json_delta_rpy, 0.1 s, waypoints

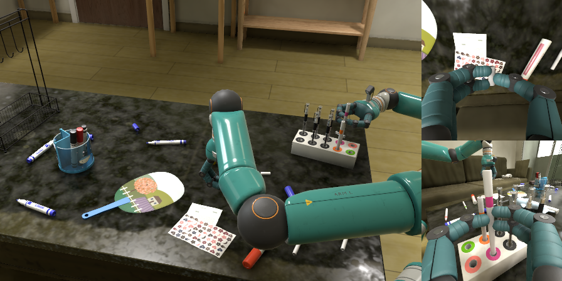R 590 -108 582, 1 100 0, 100 -1 0, 2, tips 0 -12 128, 12 8 130, -12 8 130. L 579 382 581, 0 0 -100, -85 -53 0, 2, tips 0 11 129, 12 -8 131, -12 -10 131. Base. Camera -35 905 1277, 65 -51 -57, -62 -79 0

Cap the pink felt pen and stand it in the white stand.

{"right": {"position": {"x": 0.0, "y": 0.0, "z": -10.0}, "grip": 0.00, "thumb": {"thumb_x": 0.0, "thumb_y": 14.3, "thumb_z": -9.7}, "index": {"index_x": 0.0, "index_y": -12.9, "index_z": -8.9}, "middle": {"middle_x": 0.0, "middle_y": -12.1, "middle_z": -7.3}}, "left": {"position": {"x": 0.8, "y": 0.2, "z": 0.3}, "rotation": {"roll": 0.3, "pitch": 0.3, "yaw": 0.1}, "grip": 0.00, "thumb": {"thumb_x": 0.0, "thumb_y": -16.9, "thumb_z": -16.9}, "index": {"index_x": 0.0, "index_y": 4.1, "index_z": 0.9}, "middle": {"middle_x": 0.0, "middle_y": 16.1, "middle_z": -12.0}}, "base": {"forward": -0.4, "left": 0.5, "turn_left": 0.0}}
